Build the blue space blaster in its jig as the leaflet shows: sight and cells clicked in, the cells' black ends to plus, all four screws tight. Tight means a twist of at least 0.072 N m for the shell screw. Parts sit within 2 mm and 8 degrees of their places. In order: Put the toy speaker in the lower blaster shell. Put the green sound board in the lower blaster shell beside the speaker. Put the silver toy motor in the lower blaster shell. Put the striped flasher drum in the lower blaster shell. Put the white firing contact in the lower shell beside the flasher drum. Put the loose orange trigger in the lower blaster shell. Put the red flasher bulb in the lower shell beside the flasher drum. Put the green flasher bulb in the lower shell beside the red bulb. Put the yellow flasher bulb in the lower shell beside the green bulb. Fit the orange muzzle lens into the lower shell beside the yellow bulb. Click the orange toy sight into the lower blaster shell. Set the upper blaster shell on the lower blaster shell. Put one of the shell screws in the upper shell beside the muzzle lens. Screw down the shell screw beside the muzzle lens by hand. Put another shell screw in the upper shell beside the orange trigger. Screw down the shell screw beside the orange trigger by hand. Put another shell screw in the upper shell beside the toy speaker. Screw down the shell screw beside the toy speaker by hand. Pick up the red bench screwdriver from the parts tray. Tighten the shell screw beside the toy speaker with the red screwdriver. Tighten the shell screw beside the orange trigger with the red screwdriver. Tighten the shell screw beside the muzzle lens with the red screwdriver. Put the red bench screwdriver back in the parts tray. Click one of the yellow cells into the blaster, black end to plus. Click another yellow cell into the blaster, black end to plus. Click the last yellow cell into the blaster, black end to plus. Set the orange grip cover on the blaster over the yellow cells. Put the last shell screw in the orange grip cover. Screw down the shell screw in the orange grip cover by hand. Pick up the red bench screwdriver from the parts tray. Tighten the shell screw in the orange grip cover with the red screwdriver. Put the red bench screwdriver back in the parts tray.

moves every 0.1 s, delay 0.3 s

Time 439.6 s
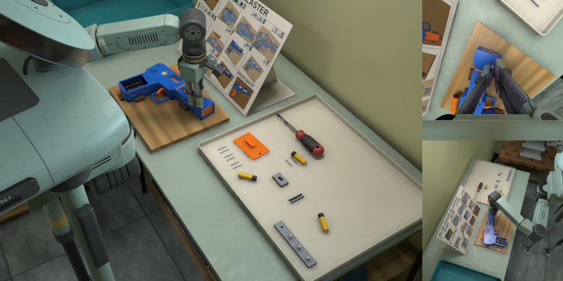C545 R486724526500600500444500417008e397677515

R503500501501559500500e503498501
R503500500500560500500e502495500
R503500499500560500500
R503500499500560500500
R502500498500559500500
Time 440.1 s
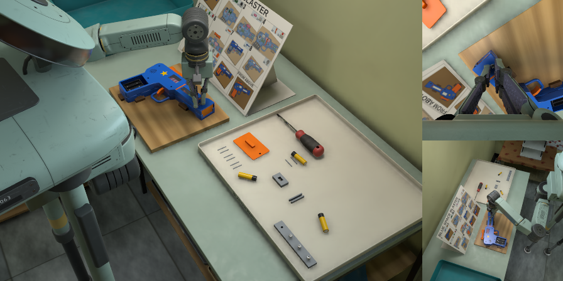C545 R487724526500600500401500510008e399678516

R502500498500555500500
R501500499500535500500
R501500500500514499500
R500500500
hold
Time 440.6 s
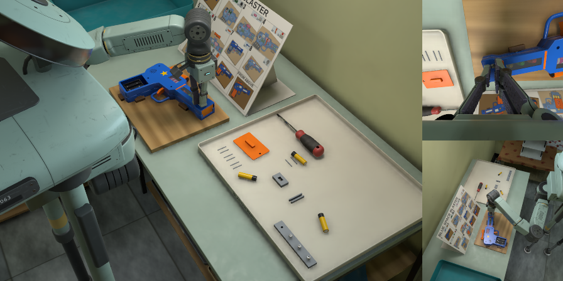C545 R489724525499600500460500592008e401683518

R500500500500499500515
R500500500500499500506
R500500501500494500500
R500500502500474500500
R499500502500454500500
